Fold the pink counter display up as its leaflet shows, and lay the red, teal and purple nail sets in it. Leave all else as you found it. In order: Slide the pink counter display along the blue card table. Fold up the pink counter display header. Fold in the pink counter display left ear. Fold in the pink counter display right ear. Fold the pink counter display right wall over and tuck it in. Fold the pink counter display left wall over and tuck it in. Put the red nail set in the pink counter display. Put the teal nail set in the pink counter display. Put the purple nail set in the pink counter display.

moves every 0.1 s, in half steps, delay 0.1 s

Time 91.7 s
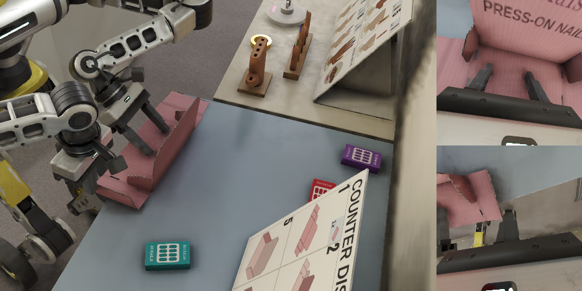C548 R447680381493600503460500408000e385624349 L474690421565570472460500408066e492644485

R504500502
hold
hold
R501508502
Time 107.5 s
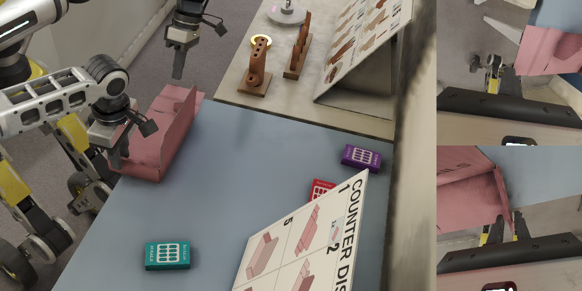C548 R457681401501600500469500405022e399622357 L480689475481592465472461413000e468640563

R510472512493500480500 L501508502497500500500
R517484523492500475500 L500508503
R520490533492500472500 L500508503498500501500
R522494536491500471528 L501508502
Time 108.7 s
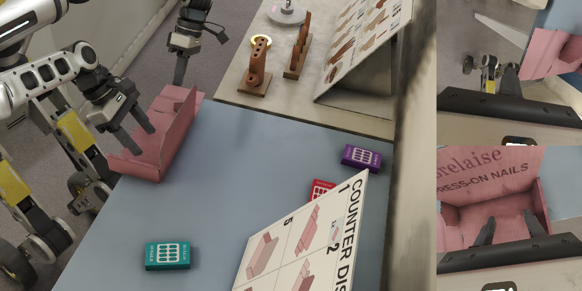C548 R469685415556581482469500405056e406619364 L480695475478586455473450418000e464639566

R507520502497498487500 L498508494491500502500
R507520502497500487500 L498510494491500502500
R504518502496500485500 L498510494490500503500
R501516502495500488500 L500508494490498503500
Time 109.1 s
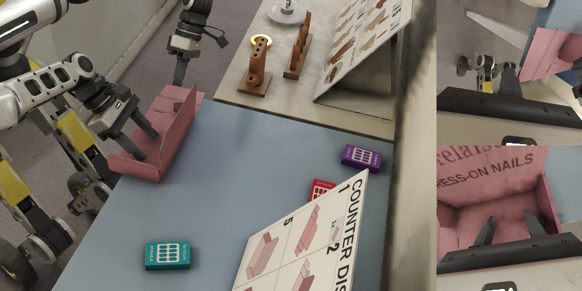C548 R470689415564574480470500405056e408623364 L480697474476582449474444422000e463639566

R500510500498500494500 L500506497
hold
R500502500500500500500
hold
hold
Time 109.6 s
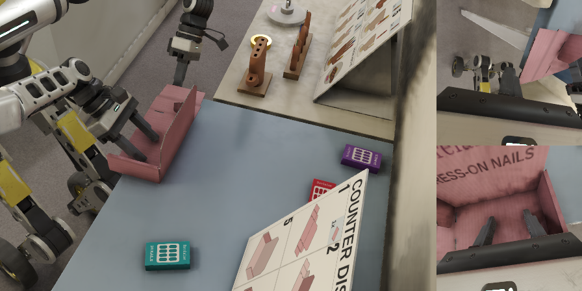C548 R470690415566572479470500405056e408624365 L480697474476581447475442423000e463638567

R500508500
R500512500
R500514500
R500516500
hold
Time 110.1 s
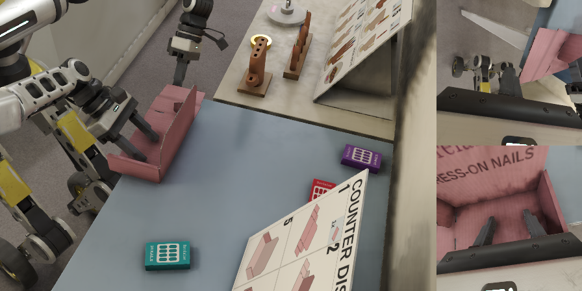C548 R470690415567571479470500405056e408624365 L480697474476581447475442423000e463638567

hold
L500500494500502500500
R502518499 L499500490
L498498491
L498496491498500501500
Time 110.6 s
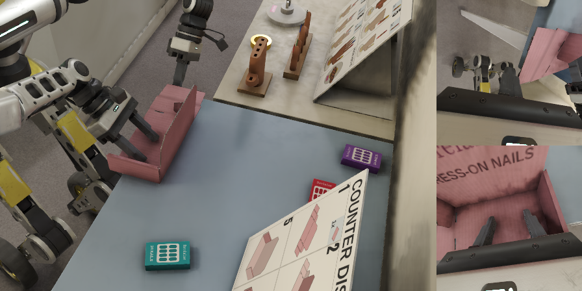C548 R470690415567571479470500405056e408624365 L479697472476581447475442423000e464639566

L500494494
L502492499
L502488499
L500486497
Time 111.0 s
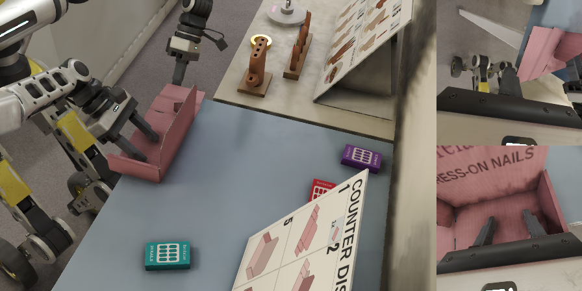C548 R470690415567571479470500405056e408624365 L479696472475581446475441423000e464639566

L500488497503500500500
L500488497507500499500
L502488496506500498500
L502488496506500498500
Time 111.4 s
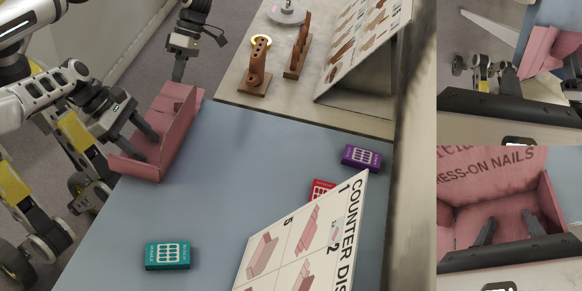C548 R470690415567571479470500405056e408624365 L479693472476582449474444421000e464639565

hold
hold
hold
L500496497504500499500
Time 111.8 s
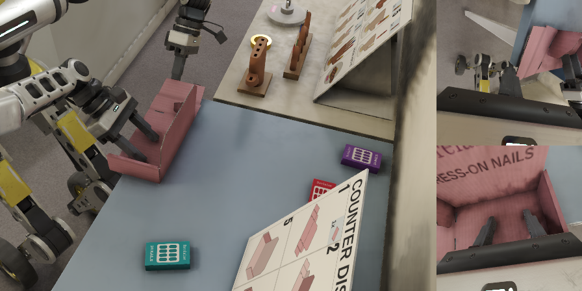C548 R470690415567571479470500405056e408624365 L479691471477584450474446420000e465639565

L499490496512500498500
L499486493519500495500
L500488494525500492500
L499486493528500492500
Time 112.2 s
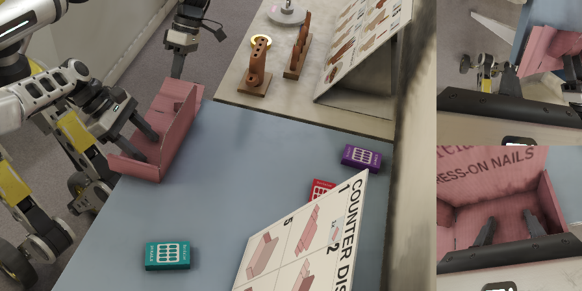C548 R470690415567571479470500405056e408624365 L479689471479589460472455415000e470640561

L499484493530500493500
L499484490531500490500e551502446
L498488488531500490500e551496439
L497488487529500491500
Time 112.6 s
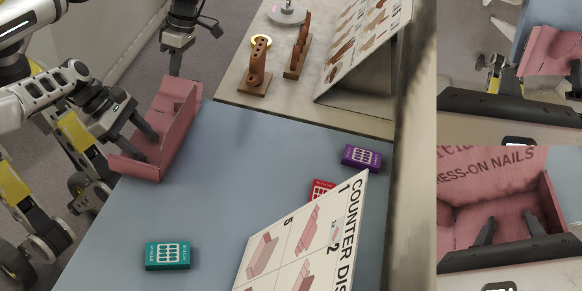C548 R470690415567571479470500405056e408624365 L478685470486597480470477407000e480641550

L496488485528500492500
L497490484522500492500
L496492483516500494500
L496496485510500497500
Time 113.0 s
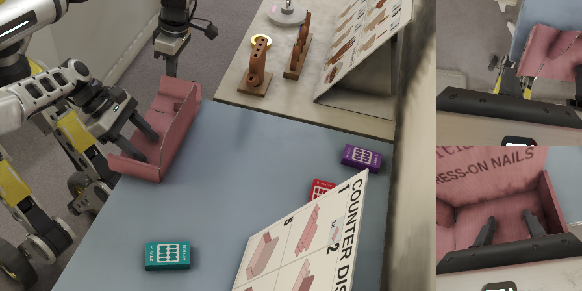C548 R470690415567571479470500405056e408624365 L478682467492600498469496405000e488640537

L497498487506500500500
L498498491503500500500
hold
L502502499
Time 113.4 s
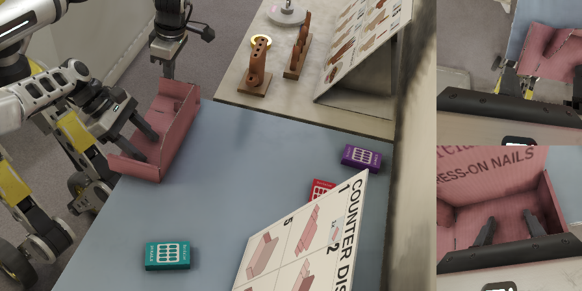C548 R470690415567571479470500405056e408624365 L477681464493600502469500405000e489640534

hold
L502502499
hold
hold
L503502497
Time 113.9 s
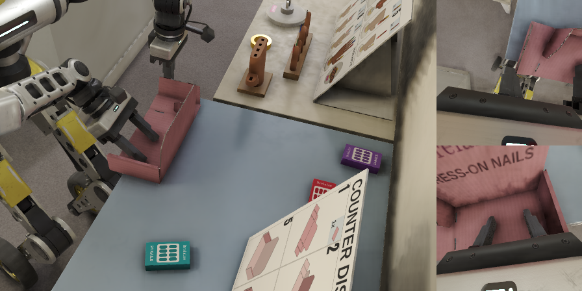C548 R470690415567571479470500405056e408624365 L477682464493600502469500405000e489640534

hold
hold
hold
L500504494
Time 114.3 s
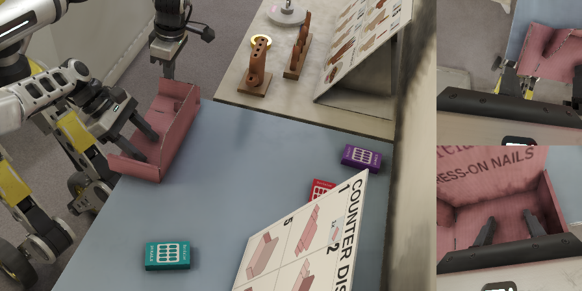C548 R470690415567571479470500405056e408624365 L477682464493600502469500405000e489640533

L499506490
L499506490
L499504490
L501498492
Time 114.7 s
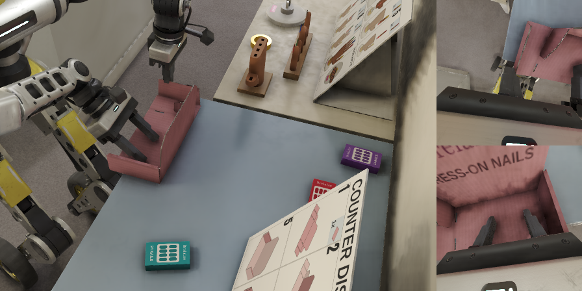C548 R470690415567571479470500405056e408624365 L476682462493600502469500405000e490640531

L499492493
L499488490
L497486484
L496484480
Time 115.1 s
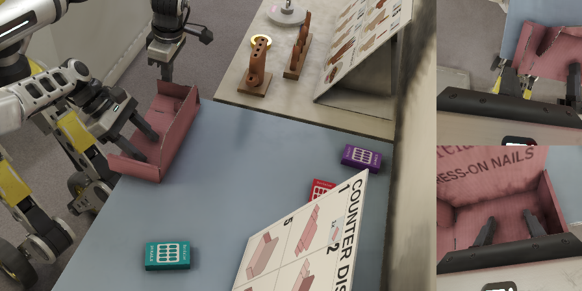C548 R470690415567571479470500405056e408624365 L476680460493600502469500405000e491639529

L493484477
L494486474
L492490472
L491494471
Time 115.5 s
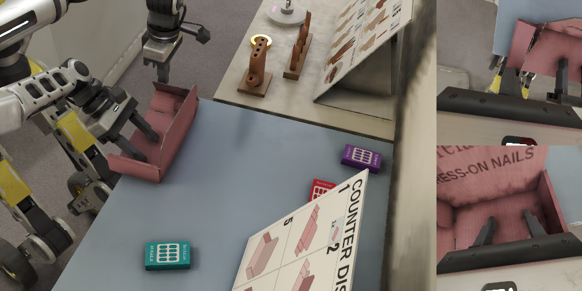C548 R470690415567571479470500405056e408624365 L474676455493600502469500405000e493638522

L492498472
L497500484
L500500494
hold
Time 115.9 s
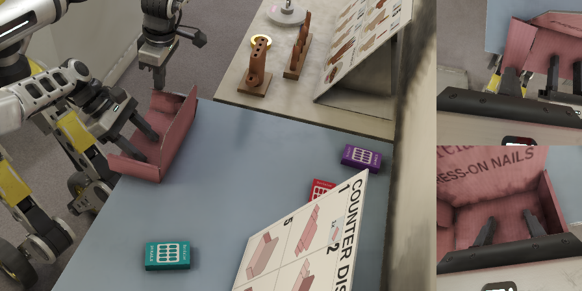C548 R470690415567571479470500405056e408624365 L473676451493600502469500405000e494637518

hold
hold
L497502487
L492504472
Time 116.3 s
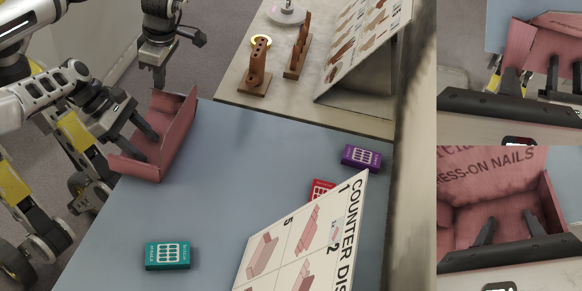C548 R470690415567571478470500405056e408624365 L472676450493600502469500405000e494637517

L490506469
L492508475
L493508480
L493508480
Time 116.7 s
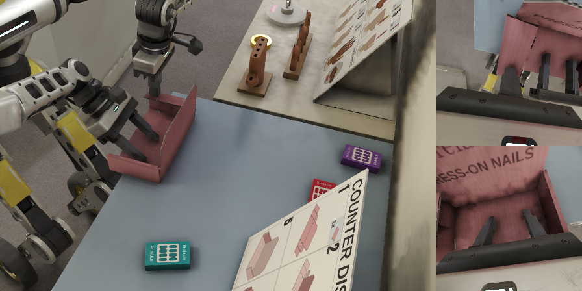C548 R470690415567571479470500405056e408624365 L470677445493600502469500405000e494638511

L496510483e500496482
L497510487
L499506493
hold
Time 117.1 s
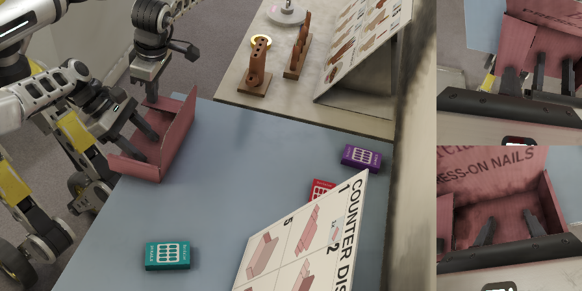C548 R470690415567571479470500405056e408624365 L469678442493600502469500405000e495637508

L502502499
hold
L503502500500502500514
L504502505500502500513
L506500510501500502507
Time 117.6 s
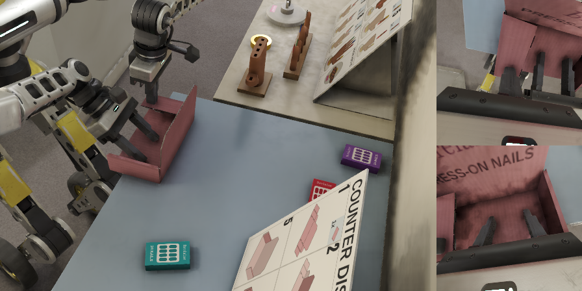C548 R470690415567571479470500405056e408624365 L469678442493600502469500405014e495638509

L506500510
L505502506500500500506
L504502505
L502502506500500500506
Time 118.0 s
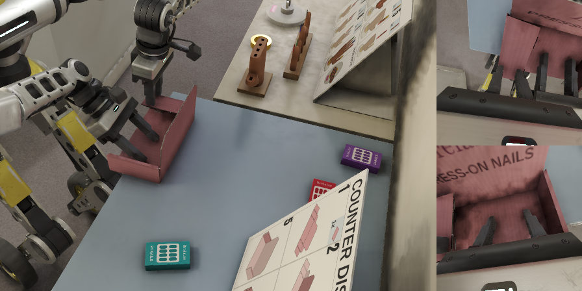C548 R470690415567571479470500405056e408624365 L470678444493600502469500405025e495638511

L504502507
L502502506500500500506
L502502506
L502504506
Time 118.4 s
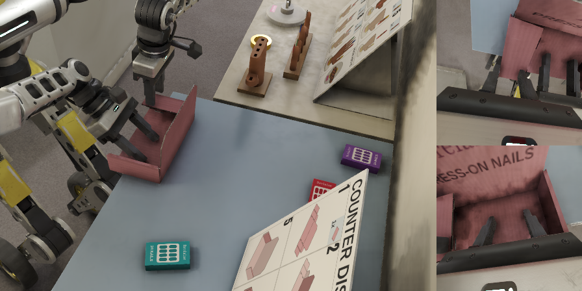C548 R470690415567571479470500405056e408624365 L470678445493600502469500405037e494638512

L503506503
L502510499
L502514499
L503516500
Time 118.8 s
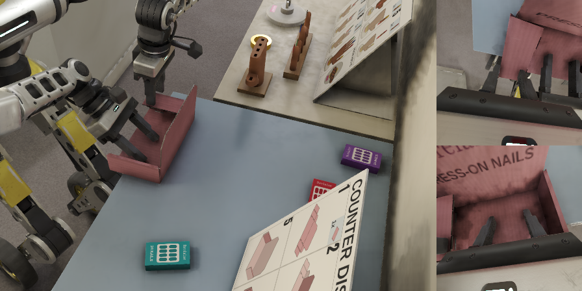C548 R470690415567571479470500405056e408624365 L471680446493600502469500405037e494639513

L503518500
L503524500
L503532500
L504536502
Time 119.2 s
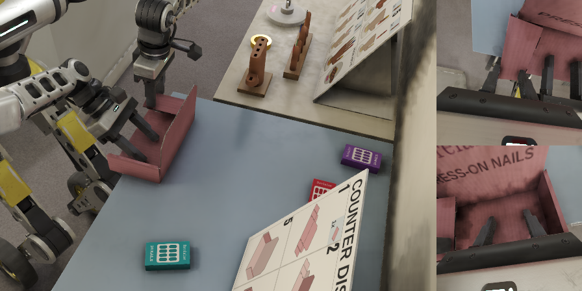C548 R470690415568570478470500405056e409624365 L471680446494600502469500405037e494639513

R500520500 L504538502
hold
hold
L503526500
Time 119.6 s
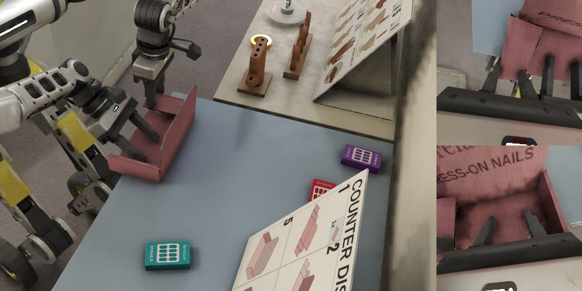C548 R470690415568570478470500405056e409625365 L471680446495600502469501405037e494639513

L503516500
L503506500
L501498502498500504505
L501494502
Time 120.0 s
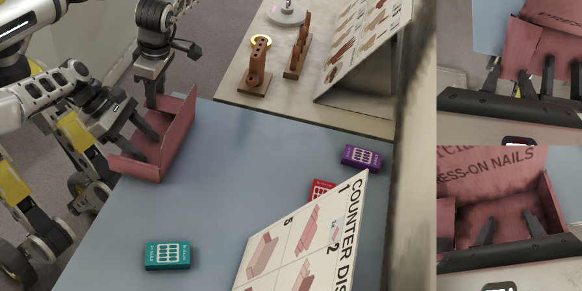C548 R470690415568570478470500405056e408624365 L471680446493600503469500405041e494639513

R499518498 L503496503498500501506
L504498502
R500516500 L504500502
R500518500
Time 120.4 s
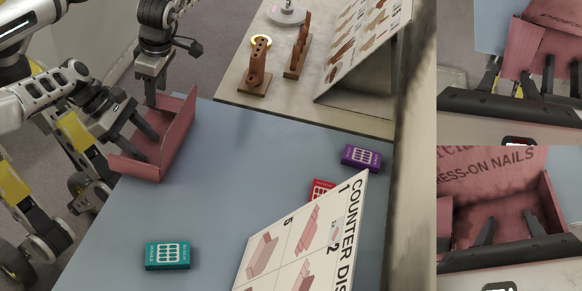C548 R470690415568571478470500405056e408624365 L471679447493600502469500405047e494639514

hold
hold
L502506499
L502510499
L502512499
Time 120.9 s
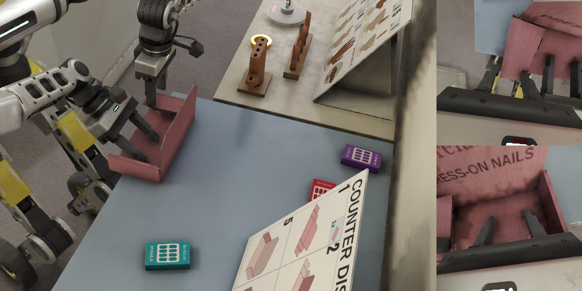C548 R470690415568571478470500405056e408624365 L471680447493600502469499405047e494639514

L500514497
L500514497500500500495
L500514497
L500514497503500500494
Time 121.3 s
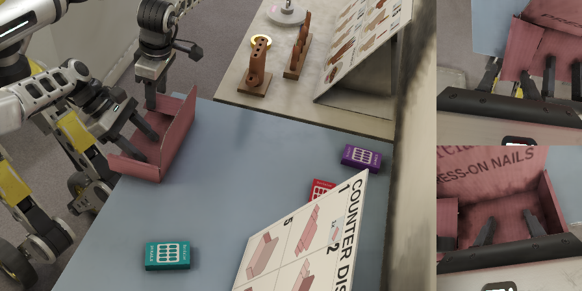C548 R470690415568571478470500405056e409624365 L471682446493600501469499405042e494640514

L500514494
L499514496
L500512497
L502512499500500500496
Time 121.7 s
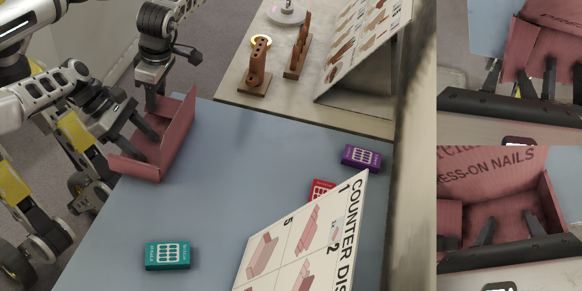C548 R470690415568571478470500405056e408624365 L471684446493600502469500405037e494641513

L502512499
L503510500500500500496
L501508502
L501508502501500502493
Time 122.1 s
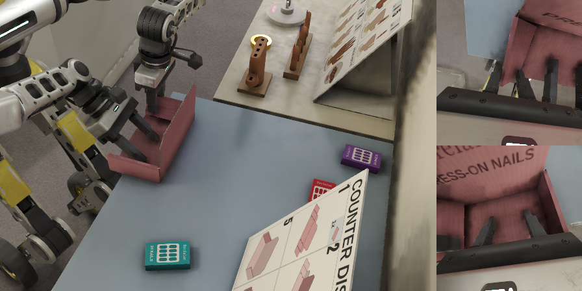C548 R470690415568571478470500405056e408624365 L471686446493600502469500405030e494642513

L501508502
L502508499498500501497
L503508500
L502508499500500500494
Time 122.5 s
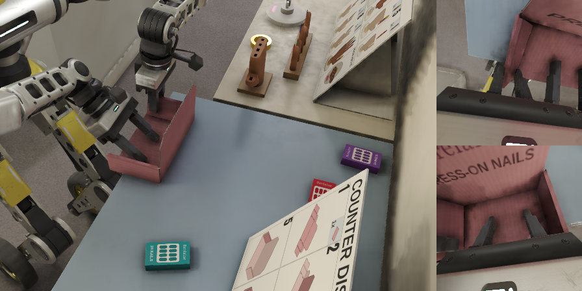C548 R470690415568571478470500405056e408624365 L471687446493600502469500405021e494642514

L501508502
L500502497
hold
hold
hold
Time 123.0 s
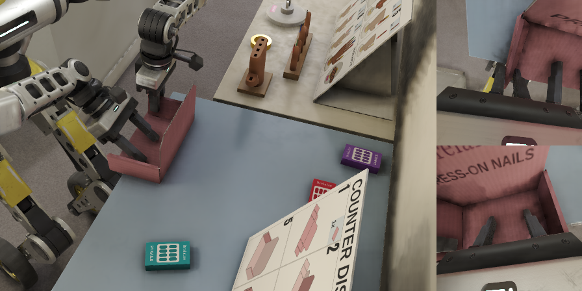C548 R470690415568571478470500405056e408624365 L471687447493600503469500405017e494642514

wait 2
L499504496498500501495
L500504497
L500502500498500501495
L501502502500500500504
L501502502
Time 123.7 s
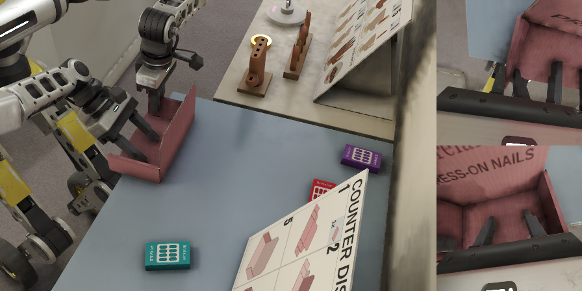C548 R470690415568571478470500405056e408624365 L471687447493600501469499405015e494642515

L501502502
hold
hold
L501500502503500500504
